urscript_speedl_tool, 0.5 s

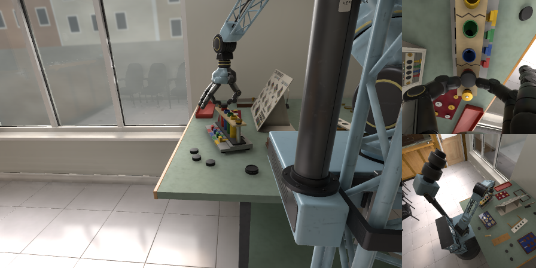R 99 287 1087, -2 100 0, -98 -2 -19, 28, tips 0 -28 158, 30 112 167, 0 23 160, -30 112 166. Base. Camera 441, -2 38 93, 100 5 0

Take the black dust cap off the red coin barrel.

speedl(in_tool([0.001, 0.000, -0.028, 0.00, 0.00, 0.00]), a=5)
rq_move(233)
set_thumb([0.000, 0.004, -0.002])
set_index([0.000, -0.011, 0.006])
set_middle([0.000, -0.008, -0.004])
set_ring([0.000, -0.014, 0.009])
set_base([0.000, 0.000, 0.000])
